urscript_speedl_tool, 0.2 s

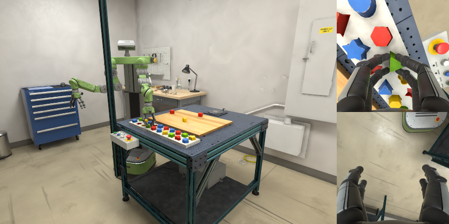R -936 434 1912, 0 100 0, 94 0 -35, 126, tips 18 -74 147, 18 74 147, -18 74 147, -18 -74 147. L -157 479 1437, 2 100 -5, -97 1 -24, 9, tips 19 12 146, 18 -13 147, -18 -14 146, -18 14 146. Base. Camera 523, 0 25 97, 100 1 0

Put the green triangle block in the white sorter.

speedl(in_tool([0.000, 0.000, 0.000, 0.00, 0.00, 0.00]), a=5) # right
rq_move(0) # right
set_thumb([0.000, 0.000, 0.000]) # right
set_index([0.000, 0.000, 0.000]) # right
set_middle([0.000, 0.000, 0.000]) # right
set_ring([0.000, 0.000, 0.000]) # right
speedl(in_tool([-0.001, 0.000, 0.008, 0.00, 0.00, 0.00]), a=5) # left
rq_move(255) # left
set_thumb([-0.004, -0.013, -0.003]) # left
set_index([0.000, 0.017, -0.006]) # left
set_middle([0.000, 0.018, -0.003]) # left
set_ring([0.000, -0.020, -0.006]) # left
set_base([0.000, 0.000, 0.00])
